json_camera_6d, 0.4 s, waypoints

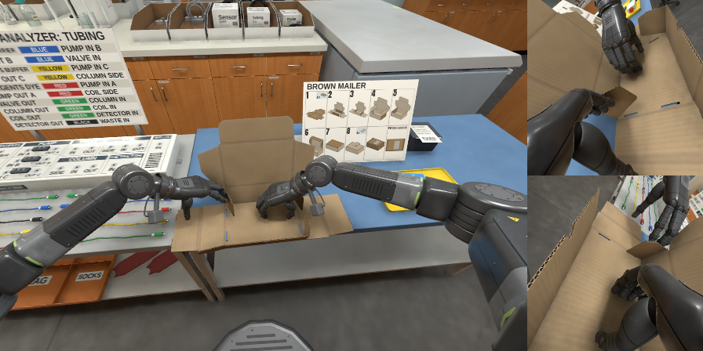R 40 125 675, -1 67 74, -100 -5 3, 60, tips 16 7 124, 21 81 125, 4 83 125, -12 83 122, -27 86 109. L -174 97 647, 10 62 78, -87 44 -23, 96, tips 15 13 123, 21 -106 124, 3 -105 125, -12 -107 122, -28 -103 103. Base. Head -3 46. Camera 1399, 0 -68 -74
{"right": {"position": [0.040, 0.125, 0.675], "rotation": [-0.052, 0.738, -0.673, -0.999, -0.048, 0.025], "gripper": 0.060, "thumb": [0.016, 0.007, 0.124], "index": [0.021, 0.081, 0.125], "middle": [0.004, 0.083, 0.125], "ring": [-0.012, 0.083, 0.122], "little": [-0.027, 0.086, 0.109]}, "left": {"position": [-0.174, 0.097, 0.647], "rotation": [0.480, 0.657, -0.581, -0.871, 0.436, -0.227], "gripper": 0.096, "thumb": [0.015, 0.013, 0.123], "index": [0.021, -0.106, 0.124], "middle": [0.003, -0.105, 0.125], "ring": [-0.012, -0.107, 0.122], "little": [-0.028, -0.103, 0.103]}, "base": [0.000, 0.000, 0.000], "head": [-0.050, 0.801]}

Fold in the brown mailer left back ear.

{"right": {"position": [0.042, 0.134, 0.682], "rotation": [-0.049, 0.737, -0.674, -0.999, -0.050, 0.019], "gripper": 0.045, "thumb": [0.015, 0.012, 0.124], "index": [0.020, 0.081, 0.125], "middle": [0.004, 0.082, 0.125], "ring": [-0.012, 0.083, 0.122], "little": [-0.027, 0.086, 0.109]}, "left": {"position": [-0.160, 0.098, 0.644], "rotation": [0.601, 0.616, -0.510, -0.796, 0.517, -0.314], "gripper": 0.096, "thumb": [0.015, 0.013, 0.123], "index": [0.021, -0.106, 0.124], "middle": [0.005, -0.109, 0.124], "ring": [-0.012, -0.106, 0.122], "little": [-0.028, -0.106, 0.101]}, "base": [0.000, 0.000, 0.000], "head": [-0.052, 0.800]}
